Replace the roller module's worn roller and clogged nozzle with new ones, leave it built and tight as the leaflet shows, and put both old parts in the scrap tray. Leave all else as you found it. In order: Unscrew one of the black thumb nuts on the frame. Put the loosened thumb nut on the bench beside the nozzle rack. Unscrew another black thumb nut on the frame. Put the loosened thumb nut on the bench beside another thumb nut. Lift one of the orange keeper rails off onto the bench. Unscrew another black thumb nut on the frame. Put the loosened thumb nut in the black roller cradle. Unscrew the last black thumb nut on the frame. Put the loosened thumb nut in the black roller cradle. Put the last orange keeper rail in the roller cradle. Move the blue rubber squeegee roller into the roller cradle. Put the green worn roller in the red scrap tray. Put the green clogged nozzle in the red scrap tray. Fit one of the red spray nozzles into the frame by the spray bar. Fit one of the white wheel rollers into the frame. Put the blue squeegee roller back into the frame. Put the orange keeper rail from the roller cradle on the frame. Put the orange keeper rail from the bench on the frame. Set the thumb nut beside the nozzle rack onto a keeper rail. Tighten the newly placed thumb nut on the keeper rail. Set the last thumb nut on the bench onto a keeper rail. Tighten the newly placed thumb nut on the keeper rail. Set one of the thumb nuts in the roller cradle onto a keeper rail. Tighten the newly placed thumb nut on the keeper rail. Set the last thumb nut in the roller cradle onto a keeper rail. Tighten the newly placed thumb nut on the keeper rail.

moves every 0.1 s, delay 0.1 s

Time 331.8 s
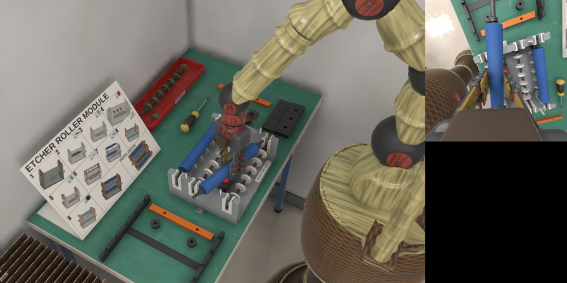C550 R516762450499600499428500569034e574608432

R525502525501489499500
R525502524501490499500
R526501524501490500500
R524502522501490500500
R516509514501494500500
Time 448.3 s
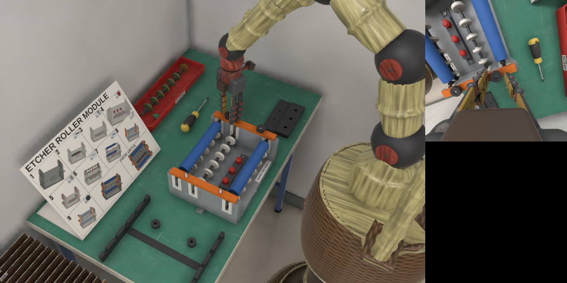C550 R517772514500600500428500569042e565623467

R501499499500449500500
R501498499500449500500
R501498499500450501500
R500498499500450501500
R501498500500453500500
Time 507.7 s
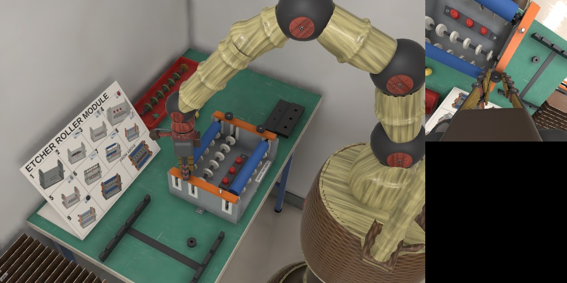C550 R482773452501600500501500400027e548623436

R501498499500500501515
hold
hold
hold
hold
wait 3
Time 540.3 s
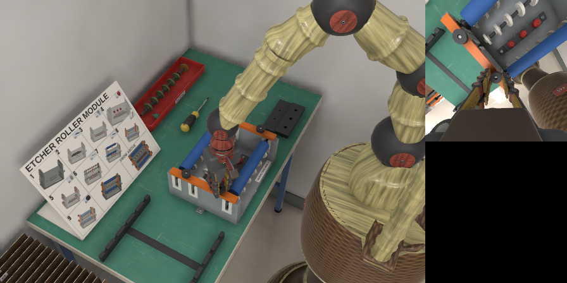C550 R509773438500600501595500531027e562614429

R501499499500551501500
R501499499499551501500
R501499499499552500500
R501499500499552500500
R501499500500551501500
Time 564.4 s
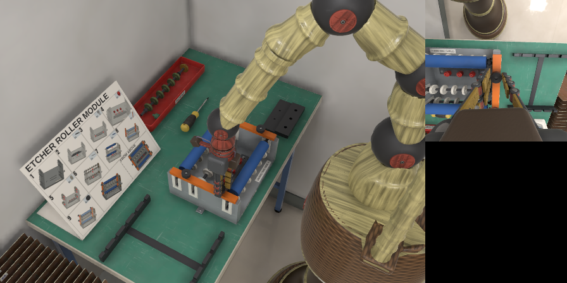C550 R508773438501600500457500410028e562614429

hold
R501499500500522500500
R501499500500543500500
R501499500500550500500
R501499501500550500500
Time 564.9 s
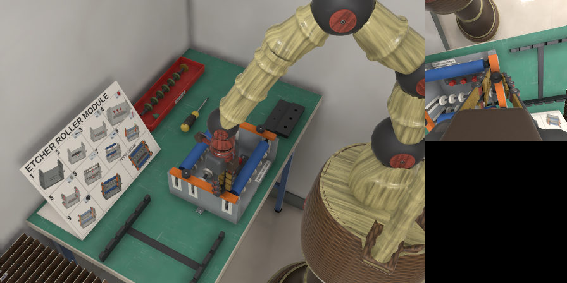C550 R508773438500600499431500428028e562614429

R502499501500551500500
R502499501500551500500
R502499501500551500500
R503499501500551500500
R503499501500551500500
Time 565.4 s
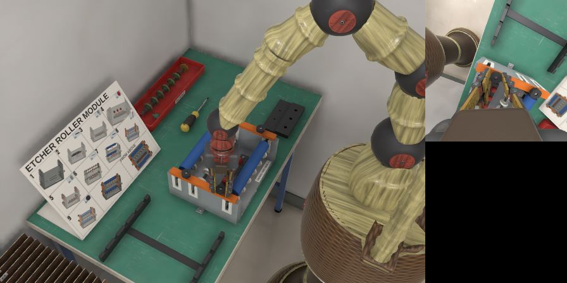C550 R508773438500600499400500505028e562614429

R503499501500551500500
R503499501500550500500
R504499501500550500500
R504498501500551500500
R504498500500551500500
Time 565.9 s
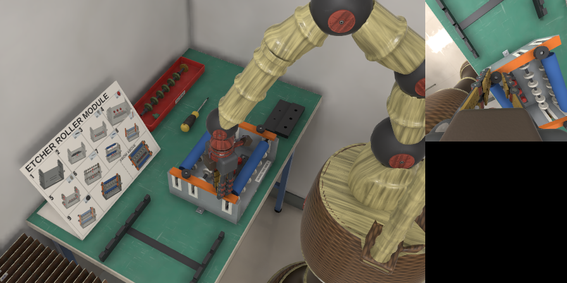C550 R508773438499600500455500589028e562614429

R504498500500551500500
R504498500500551500500
R504498500500551500500
R504498499500551499500
R504498499500551499500
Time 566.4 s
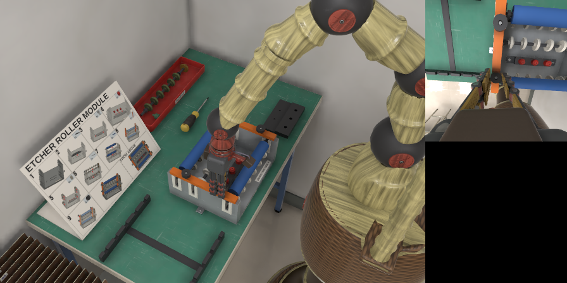C550 R508773438499600501548500588028e562614429

R503498499499550500500
R503498499499550500500
R503498498499551500500
R503498498499551500500
R503498498499551500500
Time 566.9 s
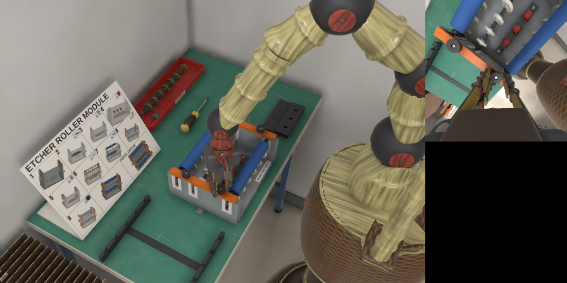C550 R508773438500600501598500521028e562614429

R502498498499551500500
R502498498499550500500
R502498498500550501500
R502498498500551501500
R501498499499551500500
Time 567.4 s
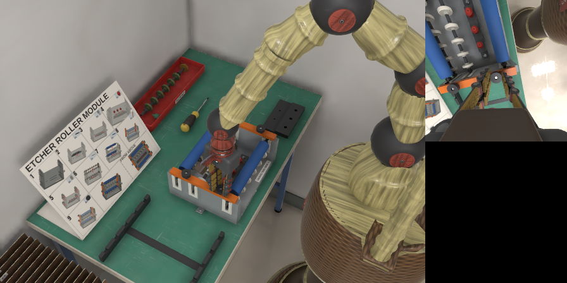C550 R508773438501600501566500425028e562614429

R501497499499547500500
R501497499500529501500
R501497499500511501500
hold
hold
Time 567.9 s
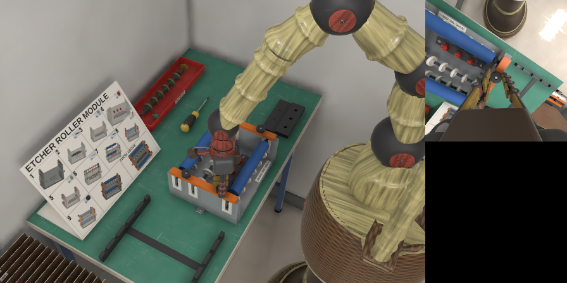C550 R508773438501600500507500400028e562614429

R501497499500499500514
hold
hold
hold
hold
R501499502
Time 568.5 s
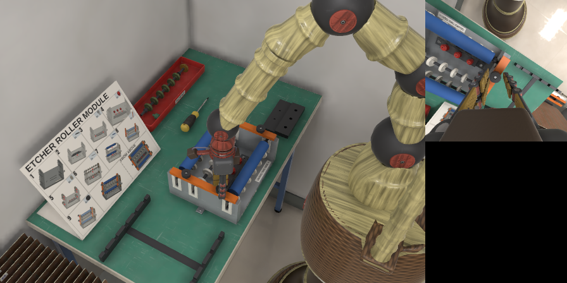C550 R508773437501600501507500400040e562614429

hold
R502499501
R502499500500496500500
R502499500500477500500
R501499500500457500500
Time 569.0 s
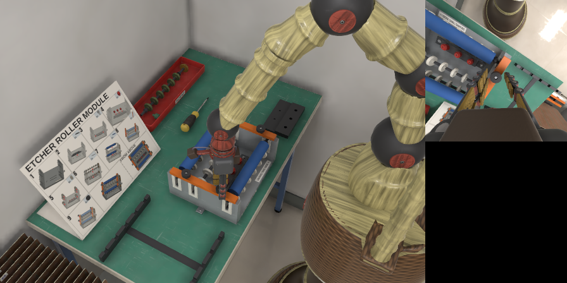C550 R508773438501600500510500400042e562614429

R501498500499448500500
R501498501499446500500
R501498501500446500500
R502499500500446500500
R502498500500447500500
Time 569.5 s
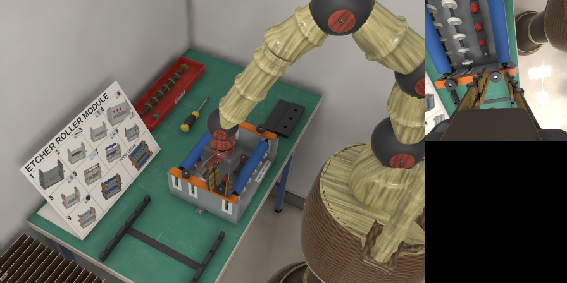C550 R508773437501600500579500439042e562614429

R502498501500447500500
R501498501500446500500
R501499500500446500500
R501499500500446500500
R502499500500446500500
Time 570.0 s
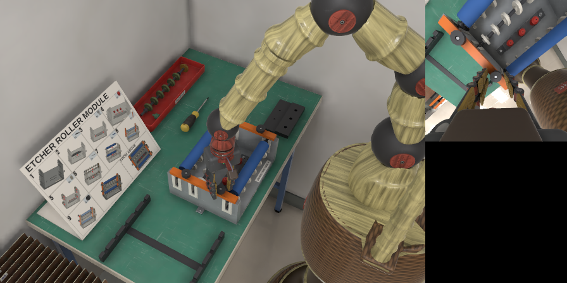C550 R509773438500600501593500536042e562614429

R502498501500446500500
R501498501500446500500
R501498500500447500500
R501498500500447500500
R501498500500446500500
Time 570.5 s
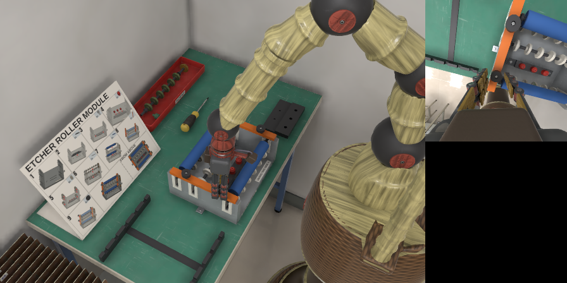C550 R509773438499600501509499600042e562614429

R502499501500446500500
R502499501500446500500
R501499500500446500500
R501498500500446500500
R501498500500446500500
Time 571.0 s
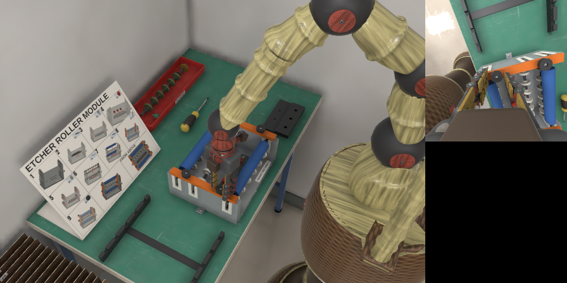C550 R509773438499600500426500567042e562614429

R501498501500447500500
R502498501500450500500
R502498500500469500500
R501498500500489500500
hold
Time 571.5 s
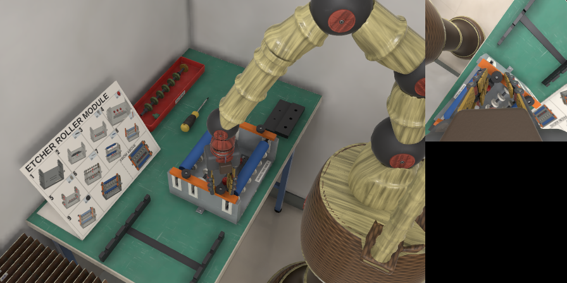C550 R509773438500600500403500477042e562614429

R501499500500500501476
R502499500
hold
hold
hold
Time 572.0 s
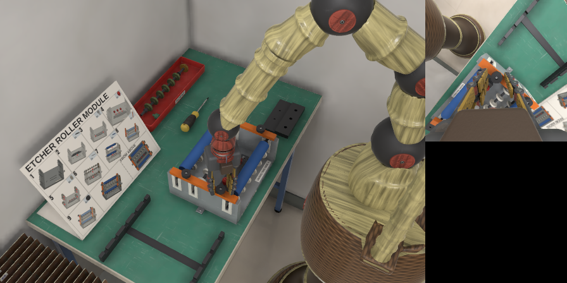C550 R508773438500600500403500475042e562614429

hold
hold
hold
hold
hold
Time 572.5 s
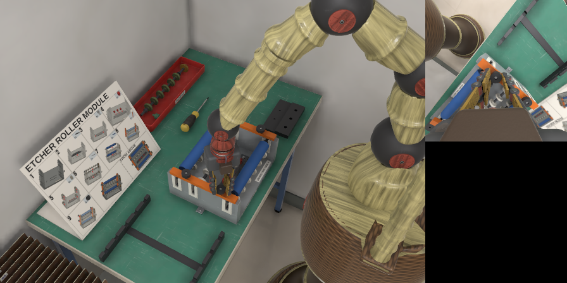C550 R508773438499600500403499475027e562614429

hold
hold
R503498501500523499500
R503498501500546499500
R503498501500554500500
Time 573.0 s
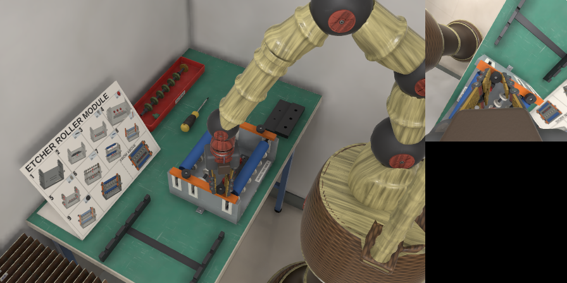C550 R508773438499600500400499498027e562614429

R503498501500555500500
R503498500499555500500
R504498500499555500500
R504498500500555500500
R504498500500555499500
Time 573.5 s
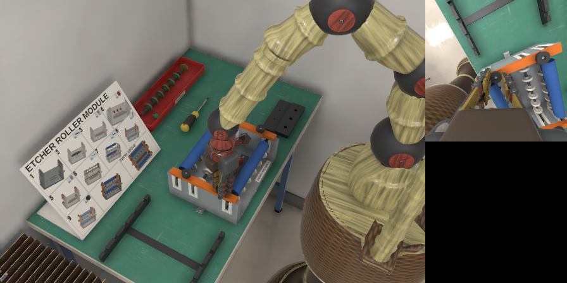C550 R508773438498600500446499584027e562614429

R504498500500555499500
R504498499499555499500
R504498499499555500500
R503498499499555500500
R503498499499555500500
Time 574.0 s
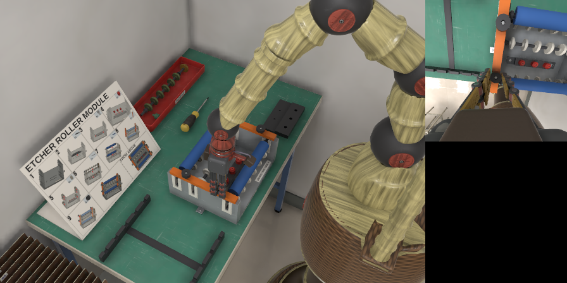C550 R508773438499600501544500590027e562614429

R502498499499556499500
R501498500500556500500
R501498501500552500500
R502498501500533500500
R502498502500514500500
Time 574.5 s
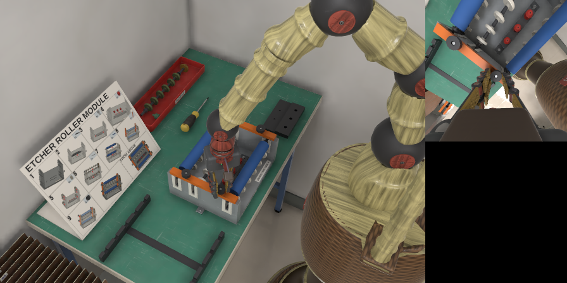C550 R509773437500600501599500517027e562614429

hold
hold
R502498501500517500500
R502498501500530500500
R502498501500523500500
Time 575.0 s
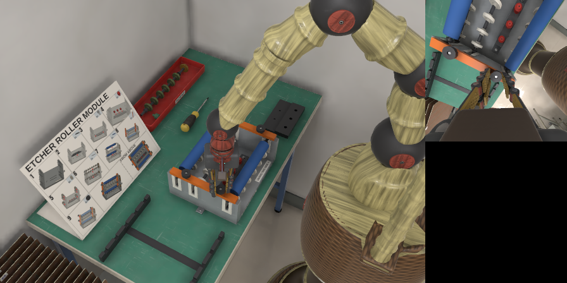C550 R508773438500600501600500496027e562614429

hold
hold
hold
R502498500500501500519
hold
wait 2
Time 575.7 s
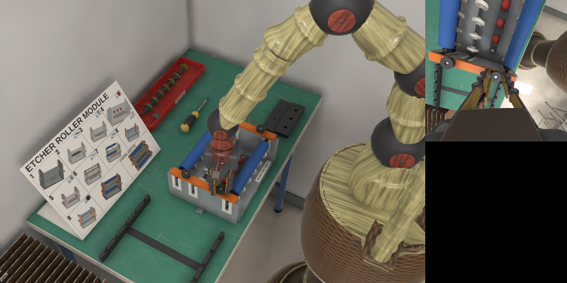C550 R509773438500600501599500483027e562614429

hold
hold
hold
hold
R501499500
hold
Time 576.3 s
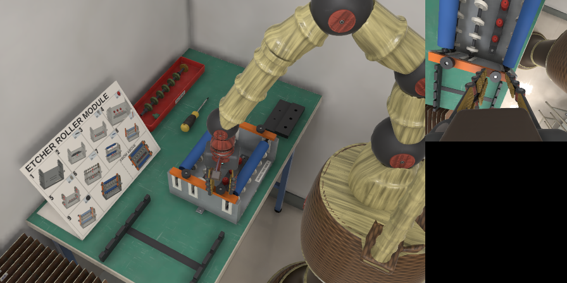C550 R509773437501600501599500483046e562614429

hold
hold
R502491500
R502484500
R501480500
R502481501500500500534
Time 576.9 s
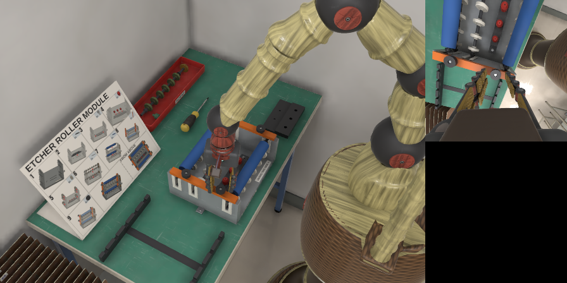C550 R509769437500600501599500483046e564612429

R506479508
R511478515
R513476518
R513476518
R512475518
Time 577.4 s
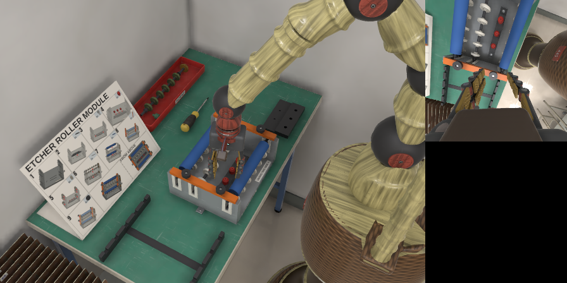C550 R513758443500600500599500483061e574606429

R512476519
R517480522500503500500
R521483526500506500500
R522483528501507500500
R523483528501507499500
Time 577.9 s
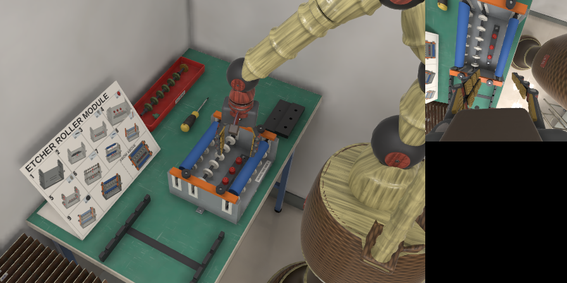C550 R521747455499600500597501477080e587601431

R523483527501507499500
R521485525500507499500
R513491516
R505496506501501499500
R501499501
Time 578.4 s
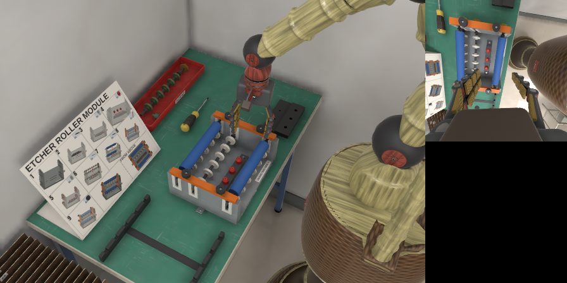C550 R530740467500600500595500467080e596598431

hold
hold
hold
hold
R502499500
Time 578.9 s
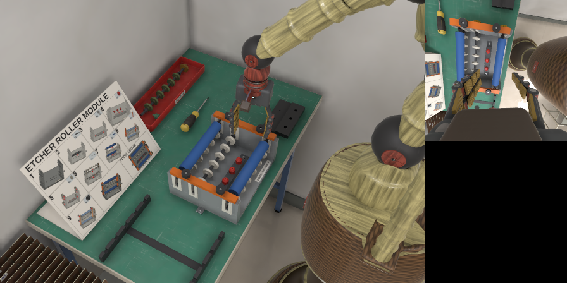C550 R530740467500600501595500467080e595598431

hold
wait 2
R514494511500502500500
R526489523500504500500
R532486528500505501500
R532487528500505500500
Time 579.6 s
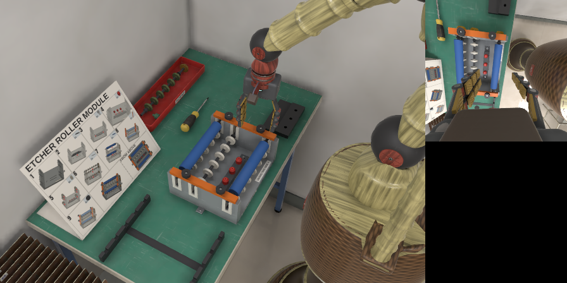C550 R536738473500600500593500464080e599598430

R531487527500505499500
R529487526501505499500
R529487526501505499500
R531487526501504499500
R531487527501504499500
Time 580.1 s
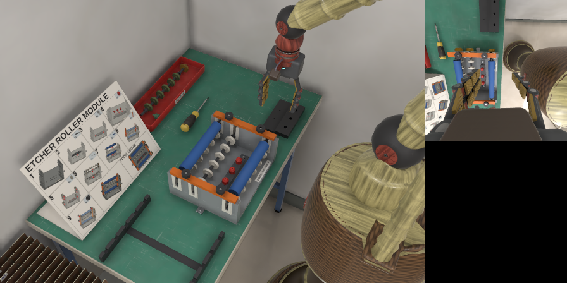C550 R552732487500600500590500456080e607596428

R529488525501504499500
R518492516501503499500
R507496506
hold
hold
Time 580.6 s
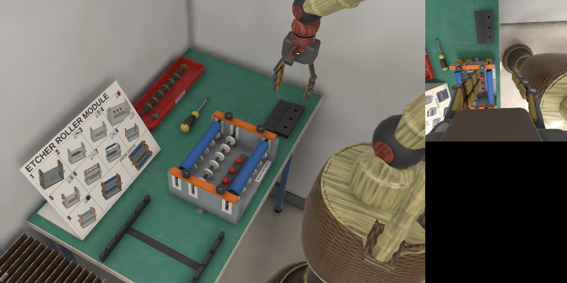C550 R562728496500600500587500451080e609595428

hold
hold
hold
hold
hold
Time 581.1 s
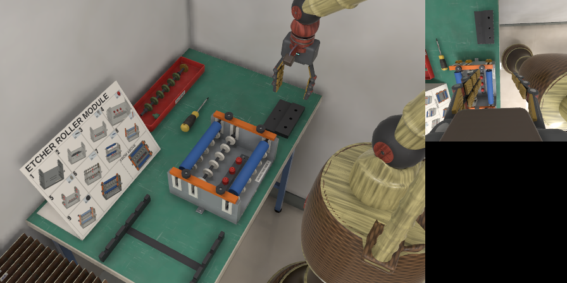C550 R562728495500600501587500451080e609595427

hold
hold
hold
hold
hold
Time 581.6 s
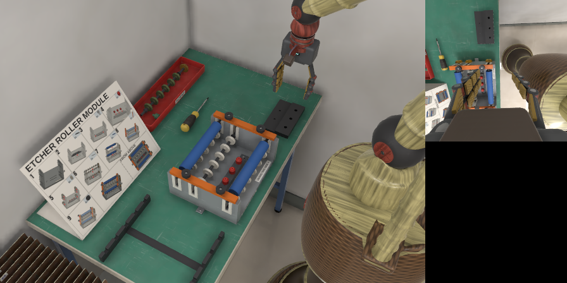C550 R562728495500600501587500451080e609595428

done
